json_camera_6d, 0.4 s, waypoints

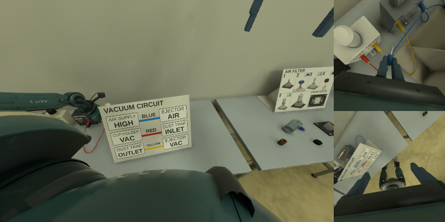R 234 -170 223, 0 70 72, 92 29 -28, 110. L -327 51 640, 31 48 82, 67 51 -54, 13. Base. Head 24 46. Camera 603, 0 -70 -72
{"right": {"position": [0.234, -0.170, 0.223], "rotation": [0.403, -0.655, 0.639, 0.915, 0.290, -0.281], "gripper": 0.110}, "left": {"position": [-0.327, 0.051, 0.640], "rotation": [0.679, -0.716, 0.162, 0.667, 0.509, -0.544], "gripper": 0.013}, "base": [0.000, 0.000, 0.000], "head": [0.415, 0.799]}

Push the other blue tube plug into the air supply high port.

{"right": {"position": [0.233, -0.170, 0.223], "rotation": [0.403, -0.656, 0.638, 0.915, 0.289, -0.281], "gripper": 0.110}, "left": {"position": [-0.470, 0.074, 0.626], "rotation": [0.335, -0.889, 0.312, 0.930, 0.259, -0.262], "gripper": 0.000}, "base": [0.000, 0.000, 0.000], "head": [0.414, 0.797]}
